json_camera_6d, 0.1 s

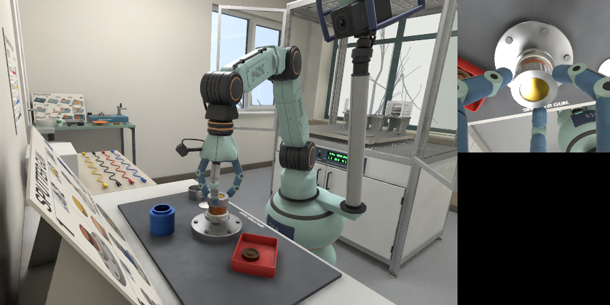R -27 101 649, -5 97 23, 13 -23 97, 52, tips 0 -34 146, 30 13 146, -26 24 146. Base. Camera 351, 5 -97 -23
{"arm": {"position": [-0.027, 0.101, 0.649], "rotation": [-0.990, -0.076, 0.119, 0.133, -0.225, 0.965], "gripper": 0.052, "thumb": [0.000, -0.034, 0.146], "index": [0.030, 0.013, 0.146], "middle": [-0.026, 0.024, 0.146]}, "base": [0.000, 0.000, 0.000]}

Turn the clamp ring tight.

{"arm": {"position": [-0.032, 0.082, 0.644], "rotation": [-0.989, -0.076, 0.125, 0.139, -0.225, 0.964], "gripper": 0.096, "thumb": [0.000, -0.056, 0.147], "index": [0.051, 0.028, 0.146], "middle": [-0.049, 0.031, 0.146]}, "base": [0.000, 0.000, 0.000]}
